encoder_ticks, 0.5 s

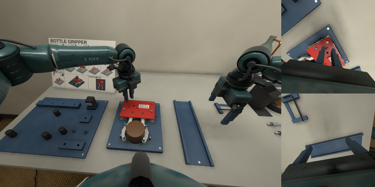R joints 95 69 -91 115 -87 93 -39, 400 -310 936, 0 0 -100, -100 9 0, 110. L joints 99 20 -101 86 -81 82 -74, 490 56 914, 0 0 -100, 66 -75 0, 20. Torso joints 344. Base. Head 0 42. Camera 113 0 1279, 74 0 -67, 0 -100 0
3127,2836,1015,3358,1061,3103,1607,110,3169,2277,897,3029,1122,2984,1206,20,344,0,0,2048,2049,2526

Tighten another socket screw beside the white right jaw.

3127,2836,1015,3358,1061,3104,1607,110,3192,2219,877,3040,1144,2962,2027,20,344,0,0,2048,2047,2526
